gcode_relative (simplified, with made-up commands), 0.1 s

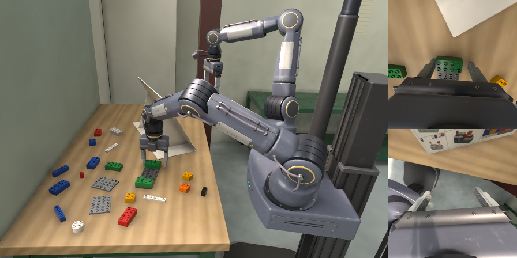R 367 -368 1076, 0 0 -100, 48 -88 1, 110. L 558 -47 824, 0 0 -100, -100 -2 0, 79. Base. Camera 295 872 1439, 10 -90 -43, -99 -14 4

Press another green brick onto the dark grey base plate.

T2 G91 G1 X1.1 Y0.1 Z8.0
